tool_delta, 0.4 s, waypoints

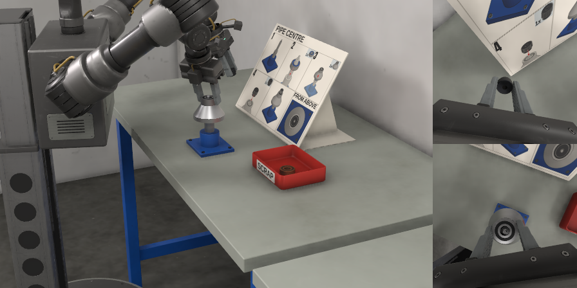R -33 607 1809, 18 94 28, 84 0 -54, 45. L 35 630 2159, 39 92 5, -39 21 -90, 28. Base. Camera 754, -1 38 92, 100 2 0

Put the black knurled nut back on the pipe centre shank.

R499499503500500500490 L500500500500500500491 B500500500
